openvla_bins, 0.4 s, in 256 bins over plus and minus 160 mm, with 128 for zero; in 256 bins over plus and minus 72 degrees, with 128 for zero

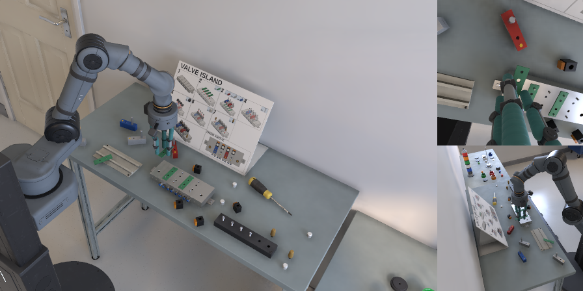R -202 14 1596, -8 71 70, 89 -26 37, 30. Base. Camera 2087, 7 -72 -69

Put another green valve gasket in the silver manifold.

162 176 100 128 128 128 49 128 128 128
